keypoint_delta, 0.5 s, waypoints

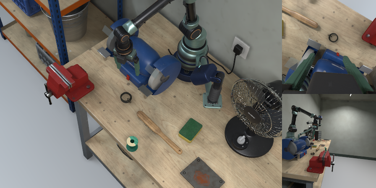R -5 1395 1051, 11 99 7, -89 7 44, 74. Camera 1619, 3 83 55, 100 -3 0

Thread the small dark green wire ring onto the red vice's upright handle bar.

R478557488514478603528510422
